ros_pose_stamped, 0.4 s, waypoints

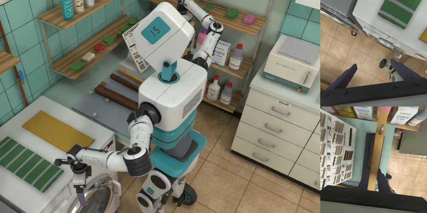R 391 -633 1074, 0 0 -100, -100 -6 0, 24. L 150 517 947, 0 0 -100, 64 -77 -1, 128. Base. Camera -519 990 2254, 38 -60 -71, -82 -57 5
right_pose: {position: {x: 0.3910, y: -0.6330, z: 1.0738}, orientation: {x: 0.729, y: -0.684, z: 0.000, w: 0.003}}
right_gripper: {position: 0.0244}
left_pose: {position: {x: 0.1496, y: 0.5172, z: 0.9470}, orientation: {x: -0.939, y: -0.343, z: 0.001, w: 0.003}}
left_gripper: {position: 0.1280}
base: {forward: 0.0000, left: 0.0000, turn_left: 0.000}

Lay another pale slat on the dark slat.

right_pose: {position: {x: 0.3908, y: -0.6326, z: 1.0230}, orientation: {x: 0.729, y: -0.685, z: 0.001, w: 0.000}}
right_gripper: {position: 0.0001}
left_pose: {position: {x: 0.1495, y: 0.5173, z: 0.9469}, orientation: {x: -0.939, y: -0.343, z: 0.001, w: 0.002}}
